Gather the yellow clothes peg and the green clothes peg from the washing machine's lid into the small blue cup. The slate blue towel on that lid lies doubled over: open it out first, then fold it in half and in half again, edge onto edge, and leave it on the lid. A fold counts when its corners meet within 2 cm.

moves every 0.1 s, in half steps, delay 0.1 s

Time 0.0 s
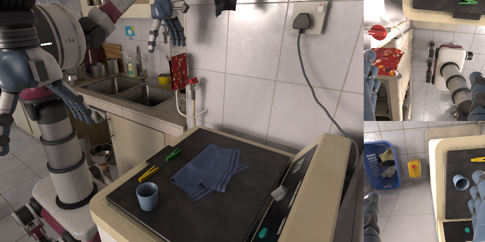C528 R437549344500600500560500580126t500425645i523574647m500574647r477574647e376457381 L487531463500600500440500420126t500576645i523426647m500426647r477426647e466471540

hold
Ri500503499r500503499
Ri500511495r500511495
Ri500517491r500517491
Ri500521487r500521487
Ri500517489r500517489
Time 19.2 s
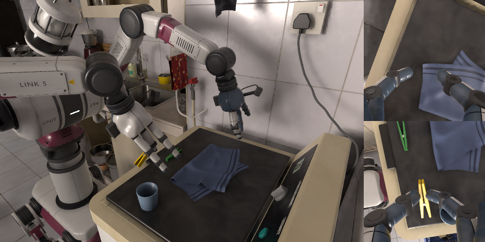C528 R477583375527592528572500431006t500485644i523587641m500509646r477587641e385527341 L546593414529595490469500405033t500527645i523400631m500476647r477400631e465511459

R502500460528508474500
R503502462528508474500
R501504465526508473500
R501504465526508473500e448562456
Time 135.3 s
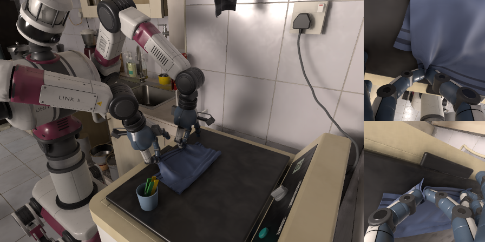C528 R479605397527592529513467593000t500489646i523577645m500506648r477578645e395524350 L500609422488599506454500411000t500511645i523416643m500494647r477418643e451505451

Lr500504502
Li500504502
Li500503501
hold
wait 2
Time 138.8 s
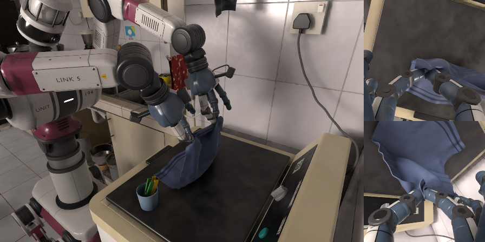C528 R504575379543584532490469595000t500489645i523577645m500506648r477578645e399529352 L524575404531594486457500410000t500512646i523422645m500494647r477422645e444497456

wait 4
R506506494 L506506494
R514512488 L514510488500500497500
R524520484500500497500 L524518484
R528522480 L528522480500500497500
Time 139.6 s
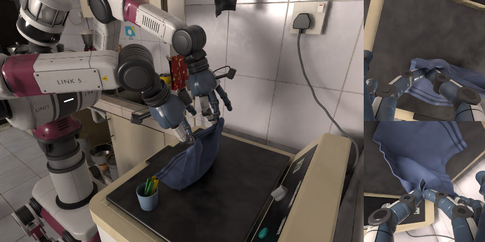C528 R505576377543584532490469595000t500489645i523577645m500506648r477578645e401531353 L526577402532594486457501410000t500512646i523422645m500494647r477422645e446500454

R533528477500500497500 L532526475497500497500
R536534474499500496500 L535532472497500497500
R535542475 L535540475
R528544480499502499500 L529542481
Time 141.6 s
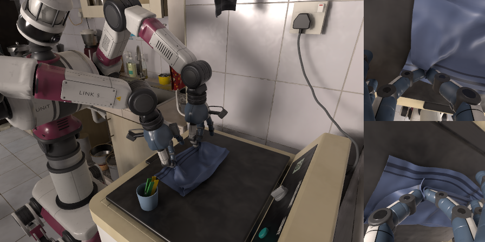C528 R491605391527595517509480598000t500489645i523577645m500506647r477577646e403526358 L511604416501600500454500411000t500512646i523422645m500494647r477422645e455505454

L501500501
hold
Rr500501500
hold
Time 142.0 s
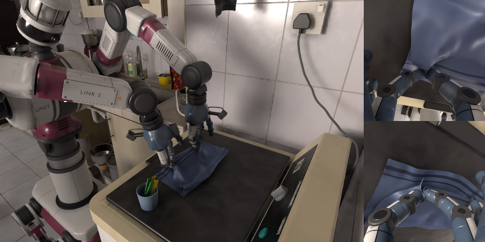C528 R491605391527595517509480598000t500489645i523577645m500506647r477577645e403526358 L511604416500600500455500411000t500512646i523422645m500494647r477422645e455505454

L500500500
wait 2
R499496501500498500500 L497502503501502499500
R497494500500496503500 L493504504
R496494499501494504500 L489508503504504499500
R494494497 L489512500504506499500
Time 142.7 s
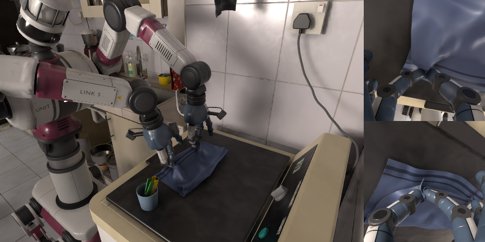C528 R490604391526595517508480598000t500489645i523577645m500506647r477578645e403526358 L511605416500600501454501411000t500512646i523422645m500494647r477422645e455505454

R493496493500498503500 L489514497
R493498493 L489512495501504499500
R494498494 L490508496
R496500496 L493506496501502499500
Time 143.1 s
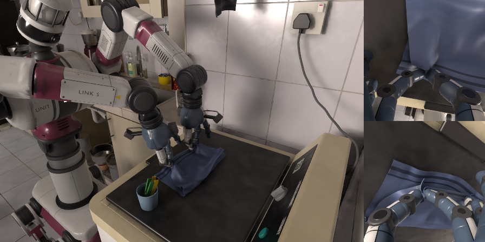C528 R489603390523595518507480598000t500489645i523577645m500506647r477577645e402527357 L508607416502600503451503413000t500512646i523422645m500494647r477422645e453505452

R497500497
L499502499
hold
hold
hold
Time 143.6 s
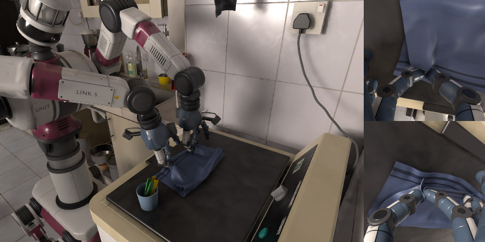C528 R488603389523596518507480598000t500489645i523577645m500506647r477578645e401526356 L507608415502600503450504413000t500512646i523422645m500494647r477422645e452505451

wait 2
L501500501t500485493i500498499m500521488r500498499
L501500504t500497497i500488494m500506495r500488494
L503500506t500510499i500480488m500487499r500480488
L503500506t500515500i500484490m500481500
L504500507t500516500i500488491m500479501r500488491
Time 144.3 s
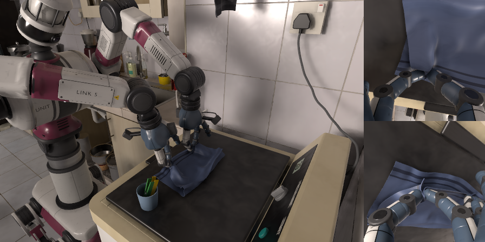C528 R488603389523596518507480598000t500489645i523577645m500506647r477577645e402526356 L508608416502600503450504413007t500515645i523408638m500490645r477408638e452505452

L503500506t500510500i500491493m500488501r500492493
L503500506t500504500m500496500r500494495
L503500506
L503500506
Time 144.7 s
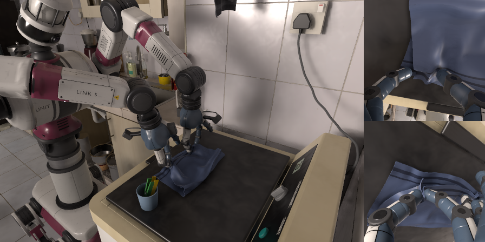C528 R488603389523596518507480598000t500489645i523577645m500506647r477577645e402526356 L508608417502600503450504413035t500527645i523398630m500474647r477398629e453505452

L503500506
L503502506
L504502507
hold
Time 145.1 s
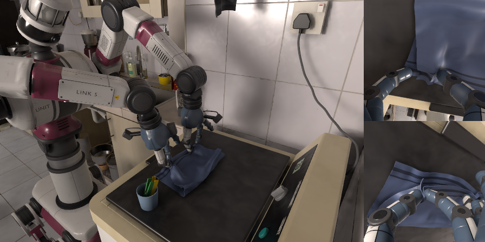C528 R488603389523596518507480598000t500489645i523577645m500506647r477577645e402526356 L509608419502600503450504413034t500527645i523398629m500475647r477397629e453505453

L501502501
hold
hold
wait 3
R500500500501494501500 L500494500t500496500m500503500
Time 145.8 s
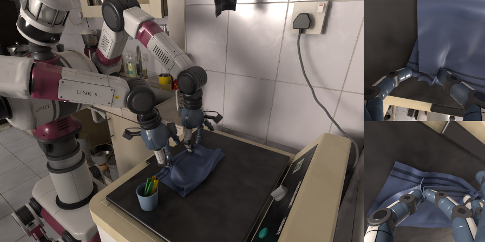C528 R488603389523596518507480598000t500489645i523577645m500506647r477578645e402526356 L509609419502600503450504413034t500527645i523398629m500475647r477397629e454505453

R500500500501488501500 L500490500t500489500m500511500
R501500499501484501500e501518490 L500486500t500488496i500502501m500518494r500502501
R501500499503482500500 L497484500t500476490i500504504m500535483r500505504
R501500499503480500500 L496484499500502500500t500468482i500506505m500543471r500506505
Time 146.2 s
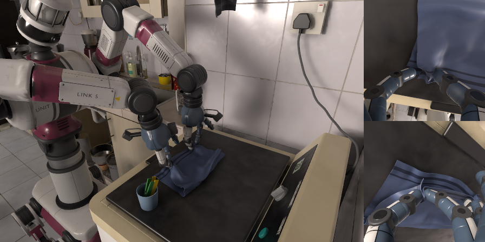C528 R488603389521595521498479598000t500489645i523577645m500506647r477577645e402530355 L509606419502600503450504413012t500517644i523399630m500488644r477399630e453504454

R500500500503480500500 L493486499500504500500t500503503i500498498m500492506r500498498
R501500501500486500500 L494492500t500501502i500498498m500496505r500498498
Lt500507504i500496496m500488508r500496497
R500502500500500500500 Lt500503502
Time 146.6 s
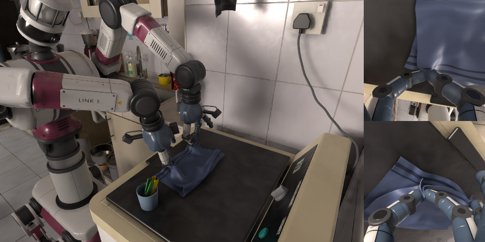C528 R489603389518595525487478597000t500489645i523577645m500506647r477577645e403532354 L508604419502600503449504414001t500513643i523400631m500494643r477400631e452503454

hold
R500500500
Li500499500m500499500
hold
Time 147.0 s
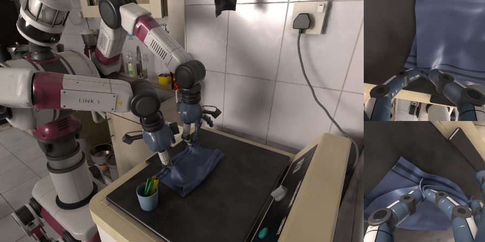C528 R489603389518595525487478597000t500489645i523577645m500506647r477577645e403532354 L508604419502600503449504414011t500516645i523398629m500487647r477398629e452503454

hold
hold
hold
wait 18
R500500500500494500500 L494500500
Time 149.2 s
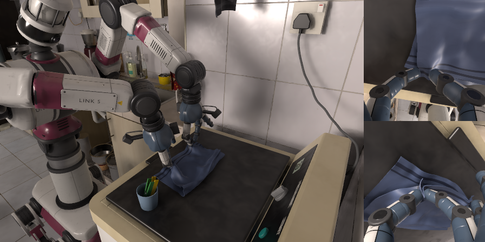C528 R489603389518595525487478597000t500489645i523577645m500506647r477577645e403532354 L508604419502600503449504414011t500516645i523397629m500487647r477398629e452503454

R500500500500490500500 L490498499
R500500500501486501500 L486500497500498500500
R500500500503484500500 L484506499
R501500499503486500500 L487514499
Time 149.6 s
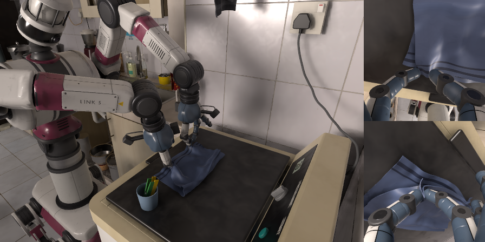C528 R489603389516595526481477595000t500489645i523577645m500506647r477577645e403533354 L506604419502600503449504414011t500516645i523397629m500487647r477398629e450502454

R501500499500490500500 L491518497
R500500500 L496520499
L497516500
L499512501
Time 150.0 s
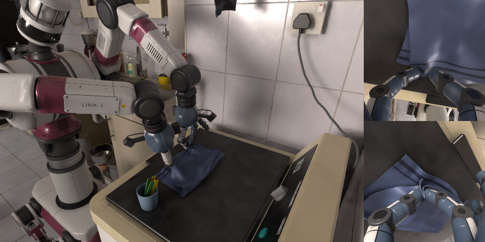C528 R489603389514595528474476594000t500489645i523577645m500506647r477577645e404535354 L504607418502600503450504414011t500516645i523397629m500487647r477398629e450503453

L500508500
hold
L500502500
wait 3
L501502501t500505501m500495500
L503502503t500513501m500489500
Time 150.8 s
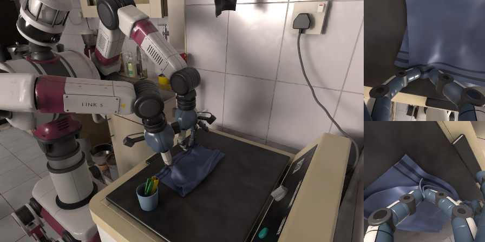C528 R489603389515595528474477594000t500489645i523577645m500506647r477577645e404535354 L504609418502600503449504414011t500515644i523397629m500487647r477398629e450503453

L504502504t500515501
L506504506t500514500
L506504506t500511500
L507502504t500509500
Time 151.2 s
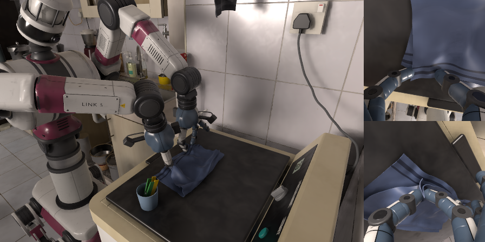C528 R489603389515595528474477594000t500489645i523577645m500506647r477577645e404535354 L505609419502600503449504414031t500525645i523397629m500477647r477398629e451503453

L507502504
L507504504t500503500m500503499
L506504506500498500500t500493499i500502501m500511497r500501501
Lt500483497i500504504m500522492r500504503
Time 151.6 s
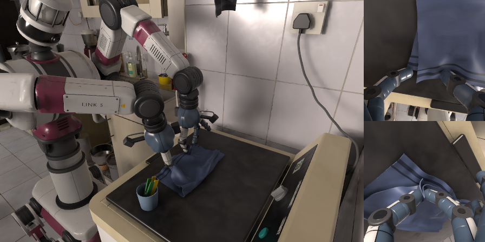C528 R489603389515595528474477594000t500489645i523577645m500506647r477577645e404535354 L506609420502600503449504414038t500533644i523397629m500476647r477398629e452503454

L501502501t500475493i500506505m500530486r500507506
Lt500481494i500506505m500521490r500506505
Lt500507503i500497497m500480507r500496496
Lt500512505
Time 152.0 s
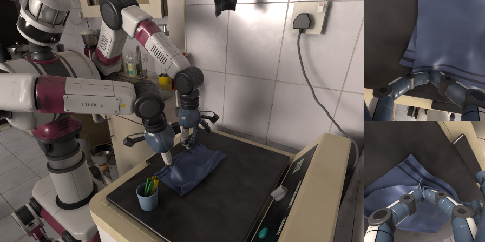C528 R489603389515595528474477594000t500489645i523577645m500506647r477577645e404535354 L507609420502600503450503413000t500514640i523403634m500502637r477403634e452504454

Lt500511504r500494495
Lt500507502
Lt500505501
Lt500505501
